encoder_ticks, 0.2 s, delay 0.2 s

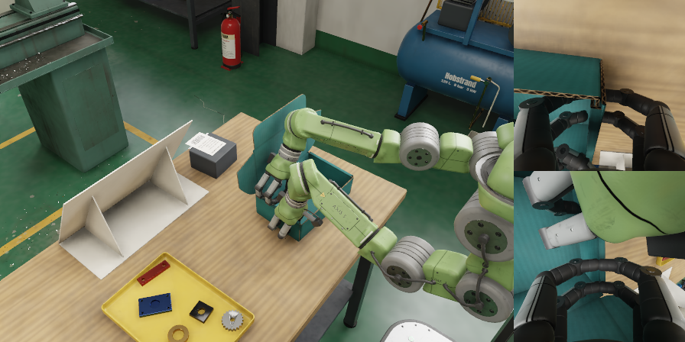R joints -24 33 45 21 54 -100 -29, 619 151 76, 8 46 -89, 7 88 46, 0, tips 19 -5 129, 18 5 129, -18 5 130, -18 -5 131. L joints -3 -16 68 58 42 -118 -45, 551 163 25, 25 -5 -97, -2 100 -5, 14, tips 18 10 125, 18 -20 130, -18 -23 129, -18 5 130. Torso joints 663. Base. Camera 74 872 1018, 47 -57 -67, -77 -63 0
1773,2418,2561,2291,2658,910,1715,0,19,-5,129,18,5,129,-18,5,130,-18,-5,131,2011,1871,2827,2705,2522,704,1539,14,18,10,125,18,-20,130,-18,-23,129,-18,5,130,663,0,0,2048

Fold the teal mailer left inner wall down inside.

1772,2422,2543,2289,2648,924,1704,0,19,8,120,18,-18,114,-18,-18,113,-18,18,114,2012,1875,2825,2701,2523,704,1538,16,18,16,130,18,-16,130,-18,-19,130,-18,16,131,662,0,0,2048
